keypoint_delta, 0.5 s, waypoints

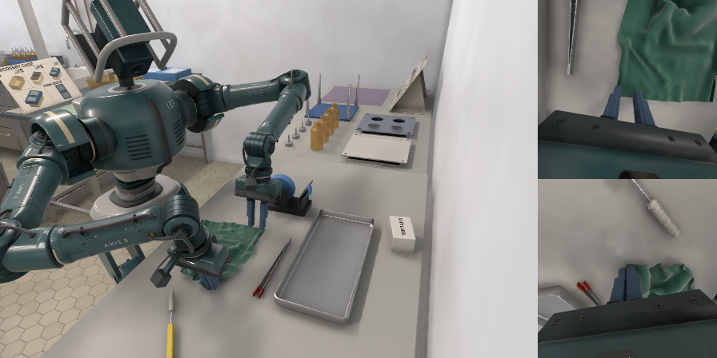R -147 537 541, 10 97 23, -91 0 40, 2. L -58 536 748, -9 97 -20, -92 0 40, 22. Base. Camera 1440, -2 48 88, 100 5 0

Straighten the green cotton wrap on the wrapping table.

R500500500504500498496500502 L507504495500502512510502507
